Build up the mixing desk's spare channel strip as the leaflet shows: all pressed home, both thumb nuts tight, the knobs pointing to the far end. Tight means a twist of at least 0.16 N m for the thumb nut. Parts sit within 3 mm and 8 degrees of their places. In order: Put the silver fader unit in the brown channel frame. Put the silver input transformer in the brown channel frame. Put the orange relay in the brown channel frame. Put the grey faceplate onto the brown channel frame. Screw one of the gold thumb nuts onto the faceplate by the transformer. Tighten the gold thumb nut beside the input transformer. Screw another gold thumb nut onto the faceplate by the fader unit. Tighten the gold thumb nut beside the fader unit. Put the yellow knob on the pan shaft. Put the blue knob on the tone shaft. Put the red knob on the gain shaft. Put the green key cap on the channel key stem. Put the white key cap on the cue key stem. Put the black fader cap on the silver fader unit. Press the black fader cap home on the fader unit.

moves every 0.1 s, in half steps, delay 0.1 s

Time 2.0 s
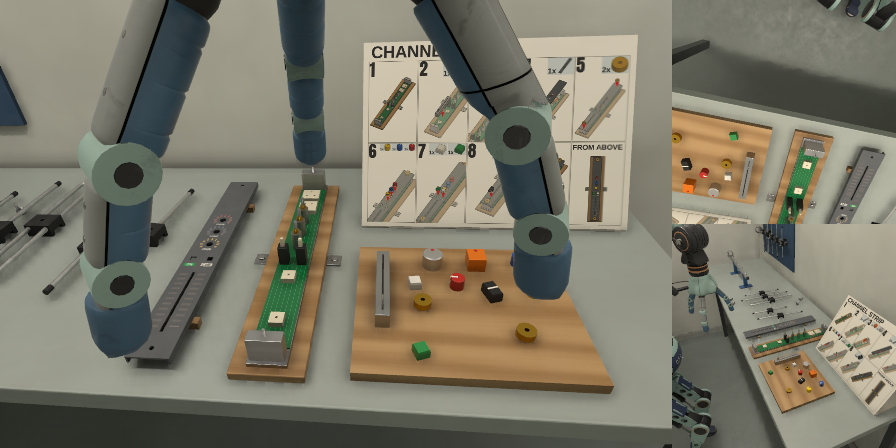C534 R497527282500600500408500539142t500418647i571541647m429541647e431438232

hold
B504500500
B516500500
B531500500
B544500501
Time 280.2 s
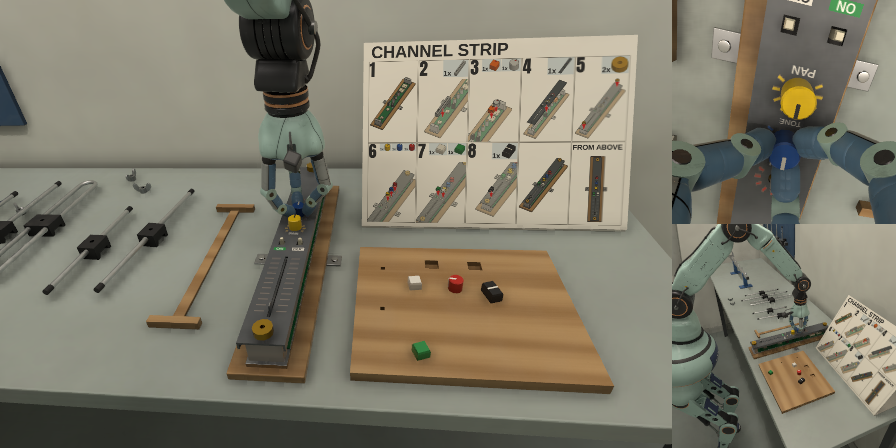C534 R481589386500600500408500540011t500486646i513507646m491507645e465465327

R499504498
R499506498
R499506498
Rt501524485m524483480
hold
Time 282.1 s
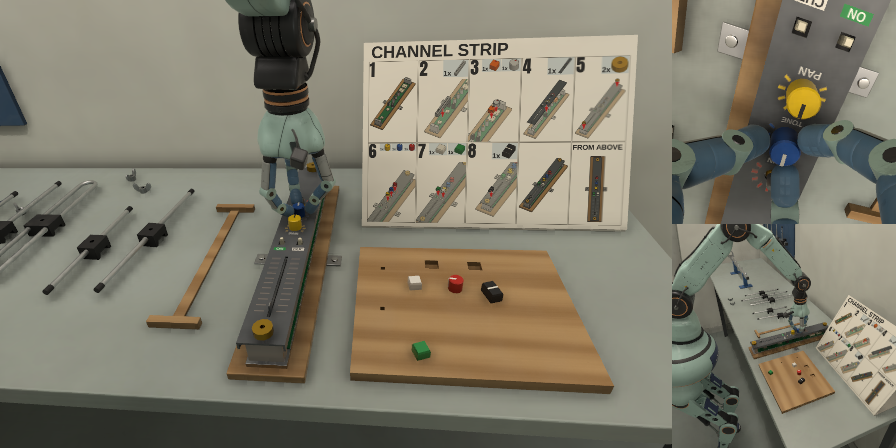C534 R481588386500600500405500531021t500480646i517509646m486509645e464464326

R498490501500494500500m498501500
R498488501t500499500m497501501
R500488500500496500500i501501501m497501502
R500492500t500499501m497501501
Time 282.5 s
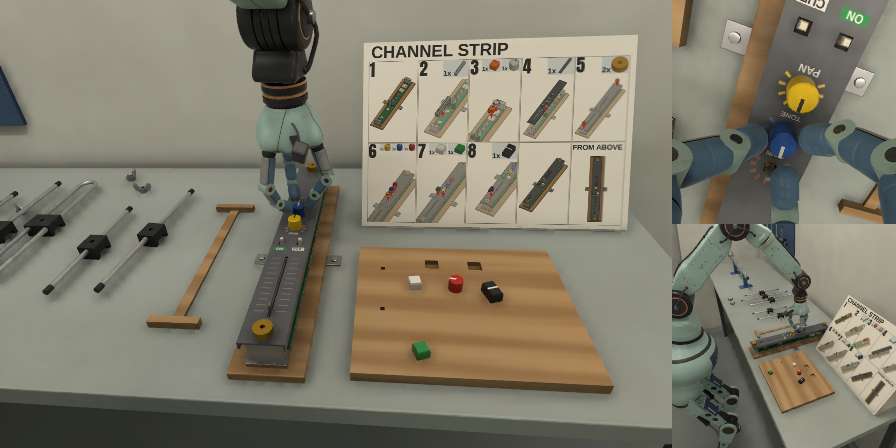C534 R481585386500600500404500528024t500479646i517510646m484510646e464463325

hold
hold
hold
R507488496500506500500t500498500i502501500m498501500
R519476489500514500500
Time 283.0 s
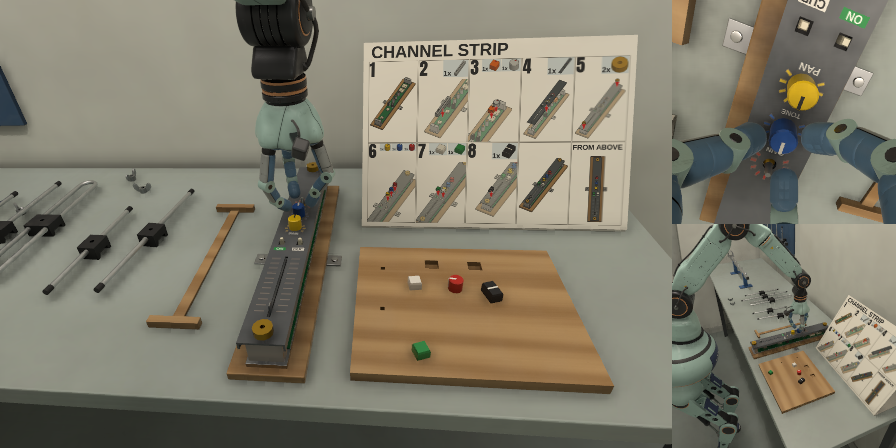C534 R481585386500600500404500528026t500479647i518510646m482511646e464463324

R537484477500522500500t500498500i502501500
R555496467500528500500
R561506461500532500500
R562510459500532500500
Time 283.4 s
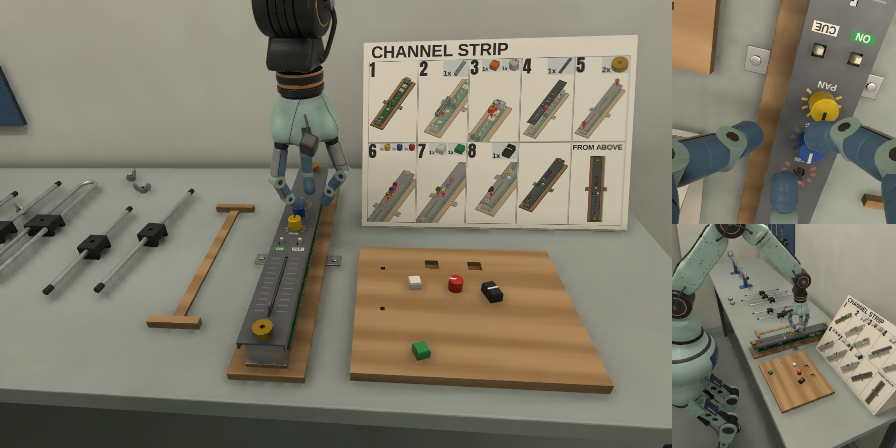C534 R490582381500600500410500544030t500477647i520511647m480511646e468461321

R562512459500530500500
R564512459500532500500
R564512459499532498500
R563510460499530498500
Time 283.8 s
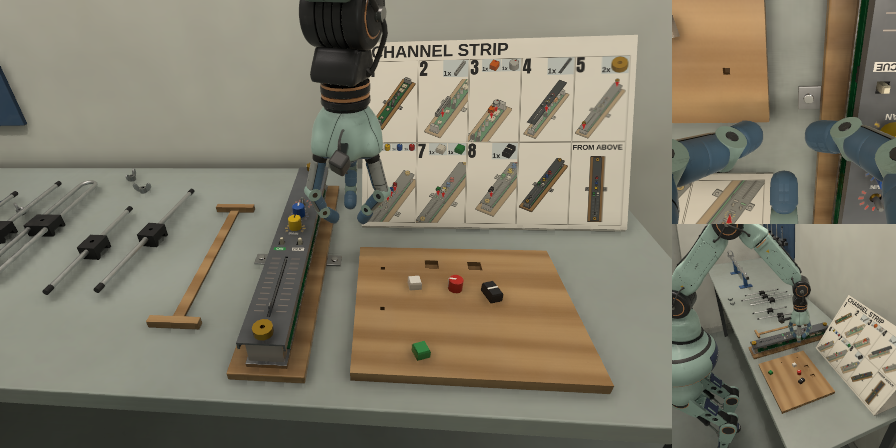C534 R504585372500600500424499564030t500477647i520512647m480511646e475461318

R563508460500530500500
R564510459500532500500
R566510458499532498500
R563508458499532498500
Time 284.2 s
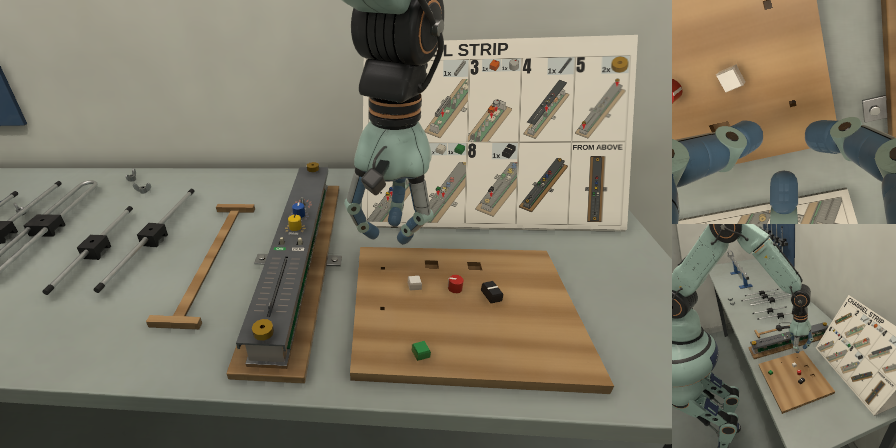C534 R518587363500600500441500580030t500477647i520512647m480511646e481462315

R562508459500530500500
R561512461500530500500
R548520471499524498500
R531528482499514498500
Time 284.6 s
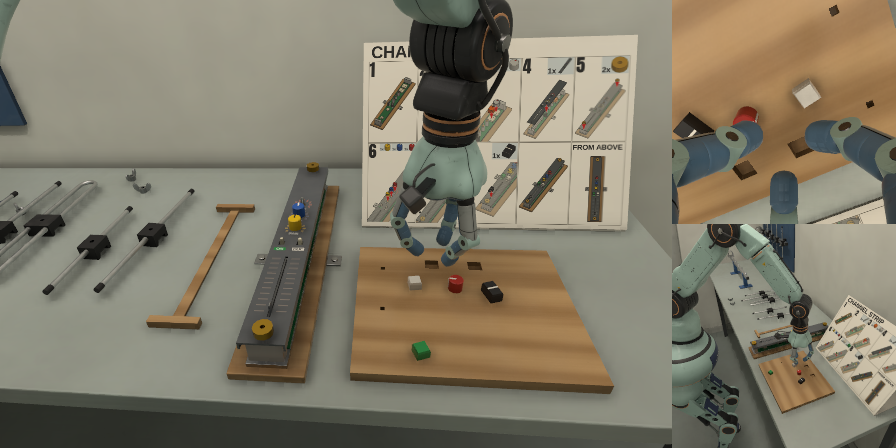C534 R530589355499600500458499591030t500477647i520512647m480511646e487464313

R517530490499508498500
R509524495500504500500
R503514498500502500500
hold
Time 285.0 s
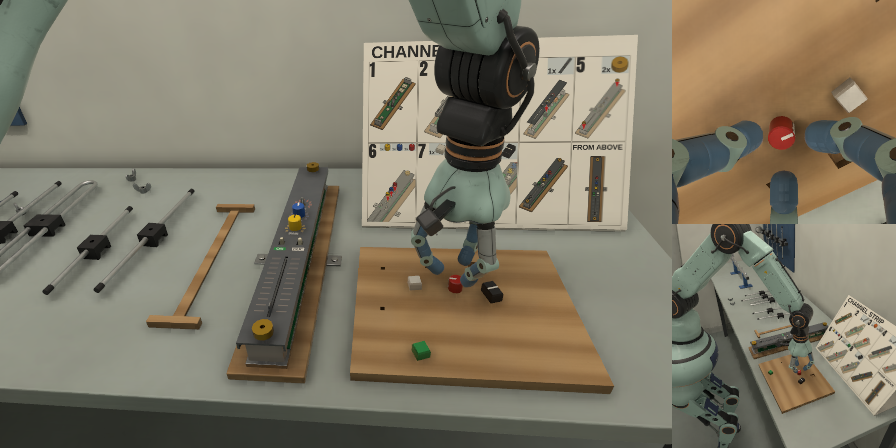C534 R534594353500600500465500594030t500477647i520512647m480511646e491467314

hold
hold
R498504501
R500508500
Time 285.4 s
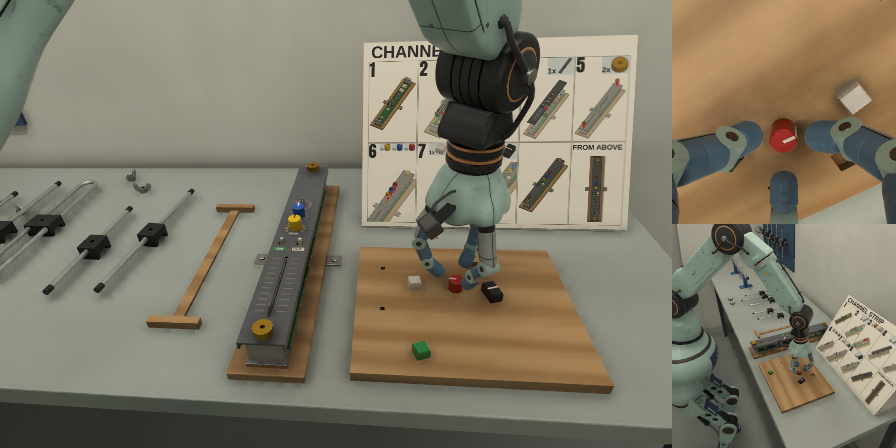C534 R534595353500600500466500594030t500477647i520512647m480511646e491468314

R500512500
R500514500
R498514501
R500512500
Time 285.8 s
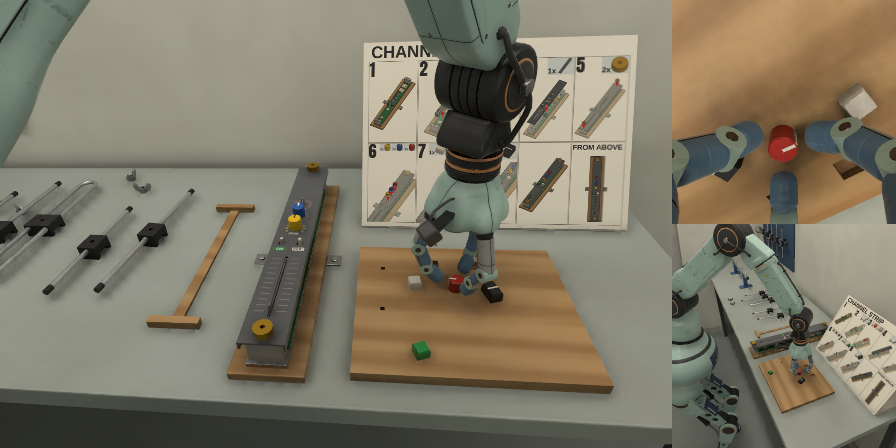C534 R534598353500600500466500594030t500477647i520512647m480511646e492469315

R500508500
R500504500
hold
hold
hold
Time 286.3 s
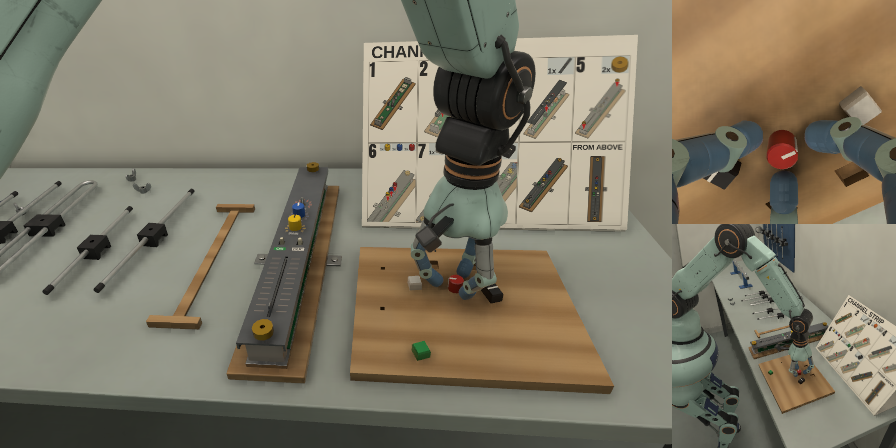C534 R534599353500600500466500594030t500477647i520512647m480511646e493470316

Rt500506500i496498500m504498500
R503500501
Rt500506500i496498500m504498500
Rt500506500i496498500m504498500
Rt500506500i496498500m504498500
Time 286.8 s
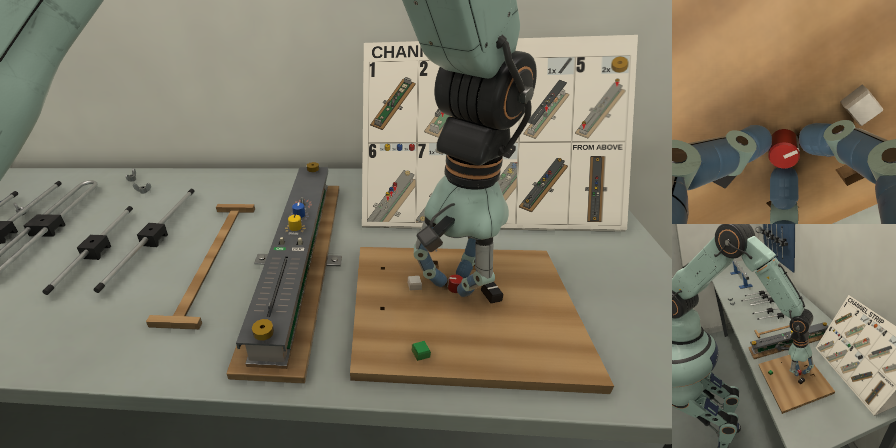C534 R535599353500600500466500594019t500484647i516509647m485509646e493470316

Rt500506500i496497500m504498500
Rt500502499i498499499m501499499
Rt500505497i494496497m506496497
Rt500508495i490494494m510494494
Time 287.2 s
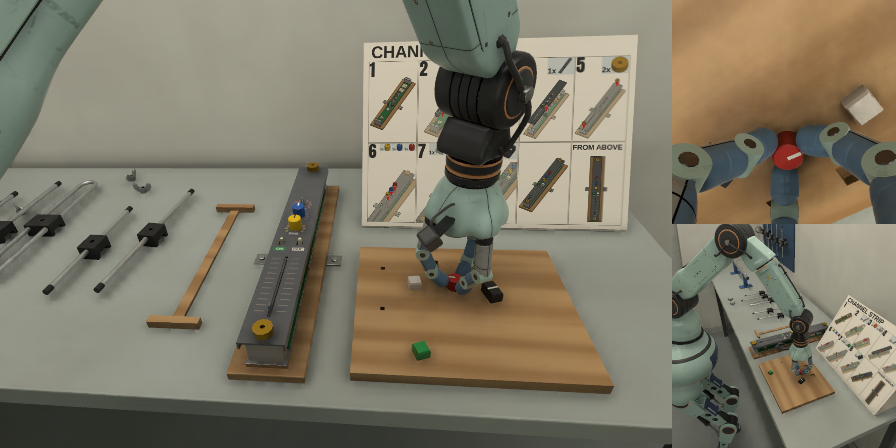C534 R535599353500600500466500594015t500487647i515509647m486509647e493470316

hold
hold
hold
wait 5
R500492500t500513493i483491490m516491490
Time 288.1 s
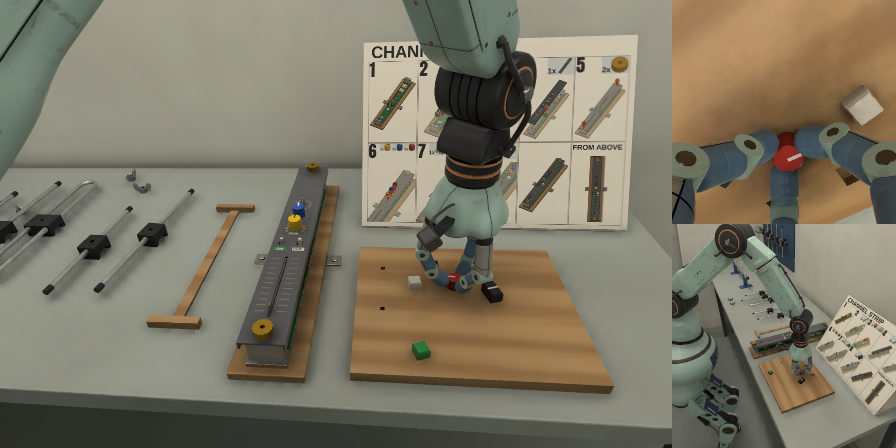C534 R535599353500600500466500594014t500488646i514508646m486508646e493470316

R500484500t500520488i473485481m526485482
R500482500t500523485i470483477m529483478
R498480501500502500500
R493478504500508500500t500522486m529484478
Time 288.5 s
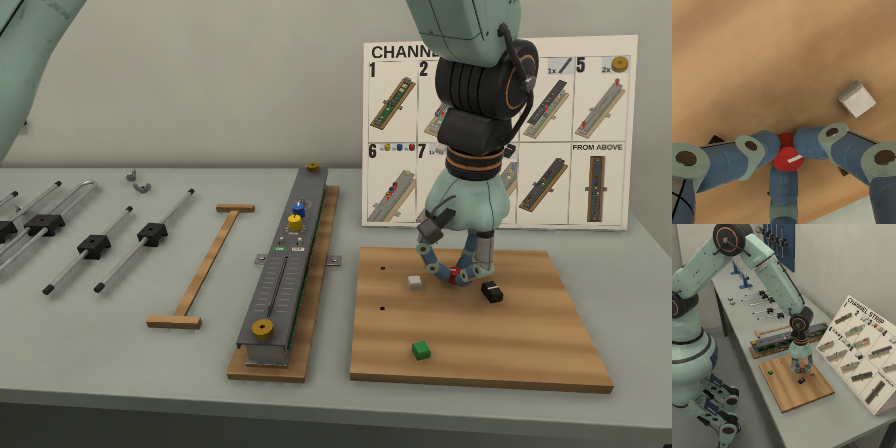C534 R535596353500600500466500594012t500489645i513508646m487507645e492468314

R484474509500514500500
R474468519500524500500
R465464527500532500500
R461472529500534500500
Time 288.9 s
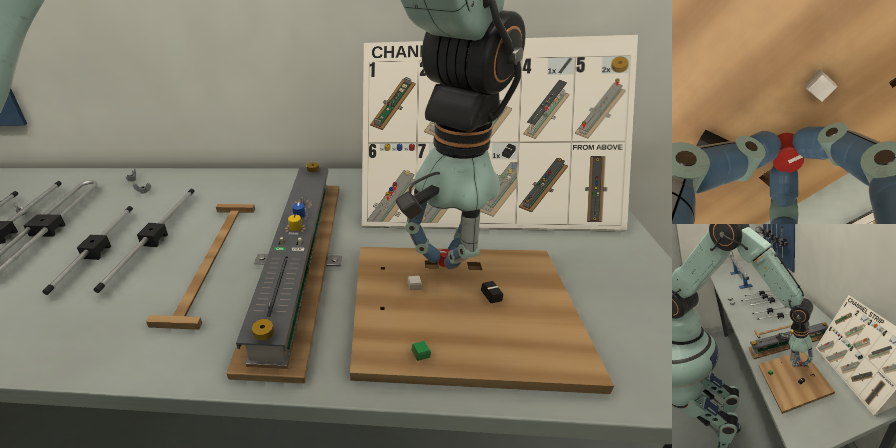C534 R529589357500600500482500598012t500489645i513507646m487508645e487464314

R459482532500534500500
R461490536500534500500
R461492536501534502500
R461492536501534502500
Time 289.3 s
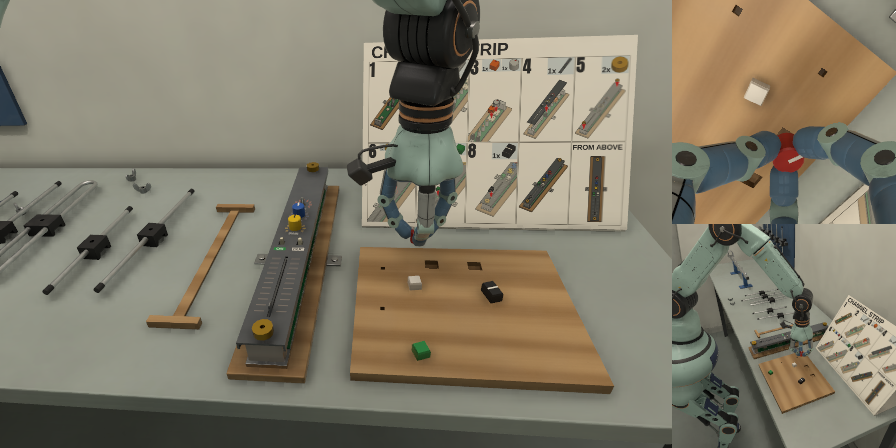C534 R520586364500600500508500600012t500489645i513507646m487508645e482462316

R460492534500534500500
R460494534500536500500t500521487i470485477
R460496534501534502500
R458494535501534502500
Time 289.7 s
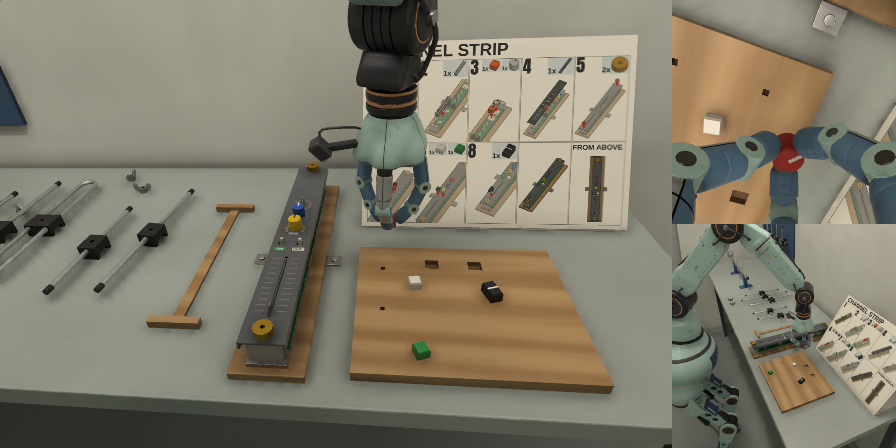C534 R512585371500600500534500594012t500489645i513508646m487507645e477462318

R458492535500534500500
R462492535500534500500
R462494535501534502500m530485478
R459494537501534502500
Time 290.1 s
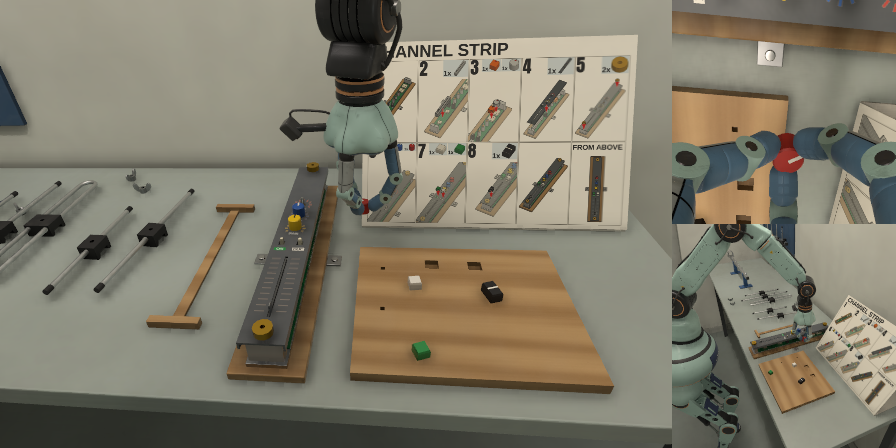C534 R503583379500600500557500582012t500489645i513508646m487507645e473463321

R457492538500534500500
R459492537500534500500
R461494536500534500500
R458496535500534500500
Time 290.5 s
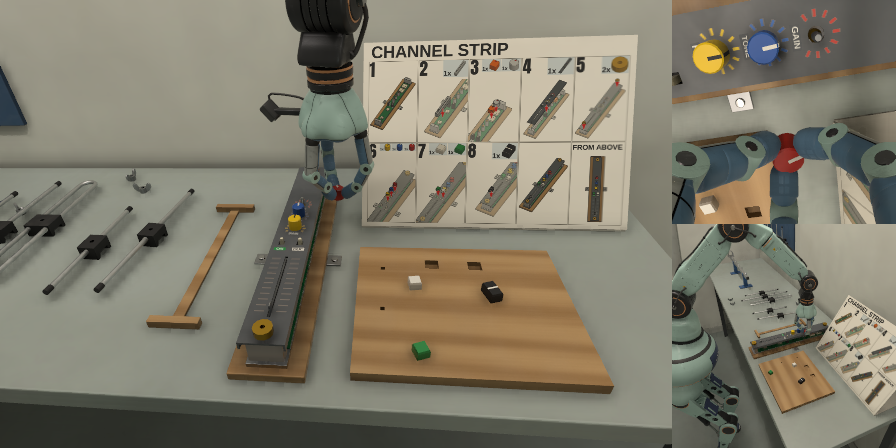C534 R494582387500600500576500565012t500489645i513508646m487508645e469464324

R456500536501534502500
R456510532501528502500
R461516524500522500500
R472516516500516500500
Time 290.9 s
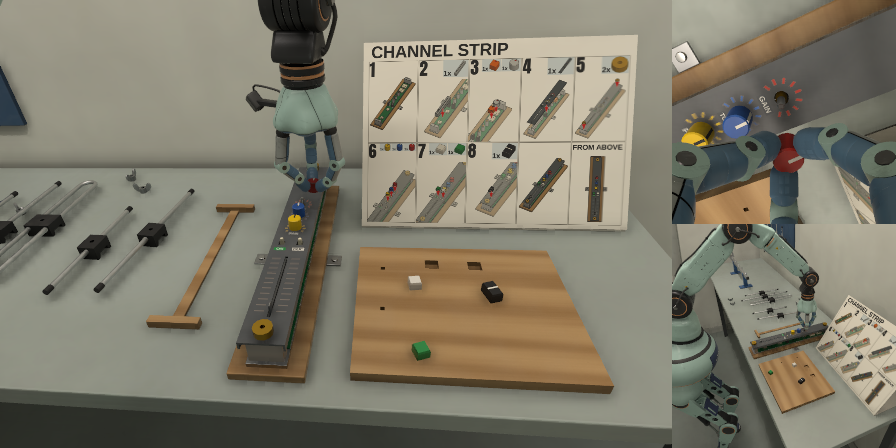C534 R484583394500600499588500547012t500489645i513508646m487508645e465467328

R482512508502510499500
R489506504
hold
hold
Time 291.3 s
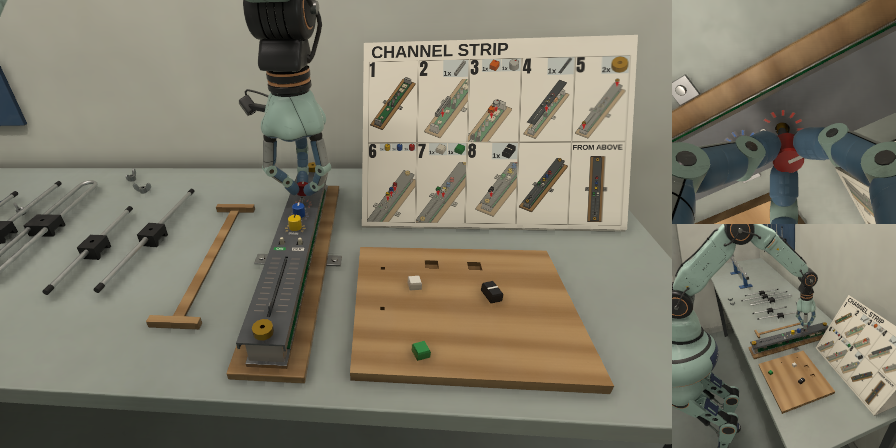C534 R482585395500600500590500543012t500489645i513508646m487508645e464467329

Ri470485477m531485477
hold
R499500498500498500500
R498502497499496498500
R498504497501496497500
R498504497501496497500
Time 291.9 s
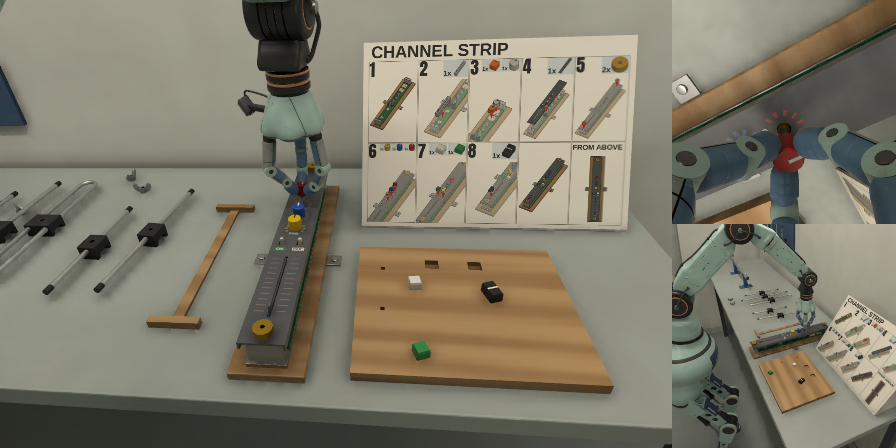C534 R482585394501600500589499545012t500489645i513508646m487508645e464467329

R499504498
R500504500500498500500
hold
hold
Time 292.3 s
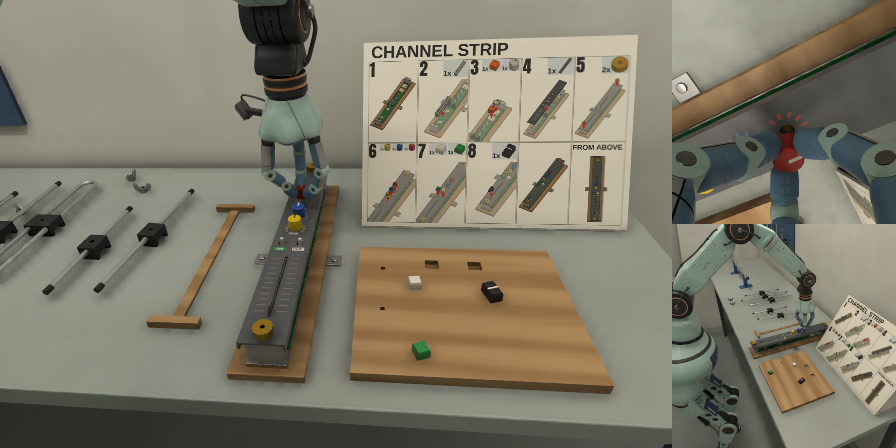C534 R481586394502600500588498547012t500489645i513508646m487508645e464467329

hold
R500502500
R500504500
R500506500t500520488i469486477m531486477
R501506502
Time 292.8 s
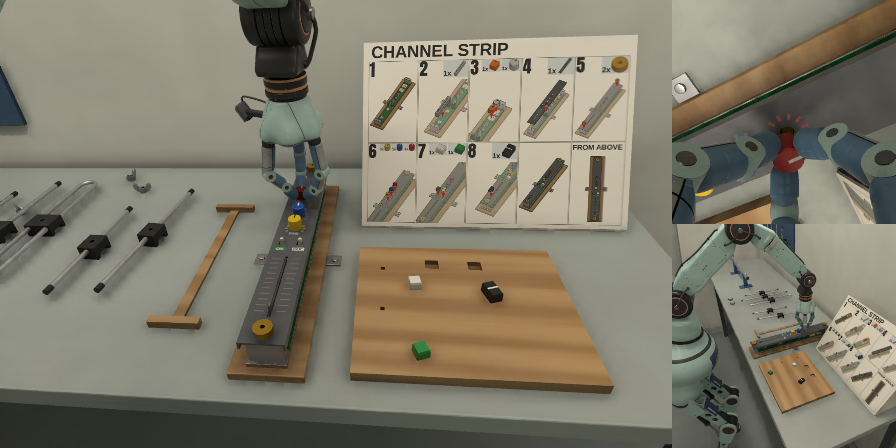C534 R481587394502600500588498547012t500489645i513508646m487508645e464468330

R500504500
R498504501
R498506501
R500506500
